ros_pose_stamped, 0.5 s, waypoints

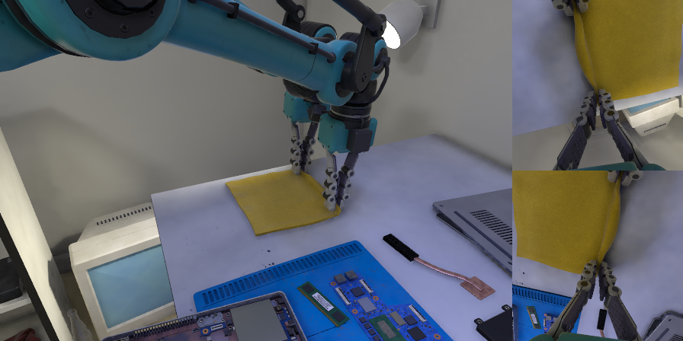R 666 178 21, -9 0 -100, 100 0 -9, 6. L 667 322 21, -9 0 -100, -100 0 9, 5. Camera 348 -305 403, 29 82 -49, 94 -35 -4
right_pose: {position: {x: 0.6665, y: 0.1776, z: 0.0207}, orientation: {x: -0.706, y: -0.706, z: 0.031, w: 0.031}}
right_gripper: {position: 0.0055}
left_pose: {position: {x: 0.6669, y: 0.3218, z: 0.0213}, orientation: {x: 0.705, y: -0.708, z: -0.030, w: 0.033}}
left_gripper: {position: 0.0055}

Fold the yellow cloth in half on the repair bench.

right_pose: {position: {x: 0.6598, y: 0.1776, z: 0.0179}, orientation: {x: -0.705, y: -0.707, z: 0.033, w: 0.029}}
right_gripper: {position: 0.0000}
left_pose: {position: {x: 0.6604, y: 0.3219, z: 0.0181}, orientation: {x: 0.705, y: -0.708, z: -0.029, w: 0.031}}
left_gripper: {position: 0.0000}
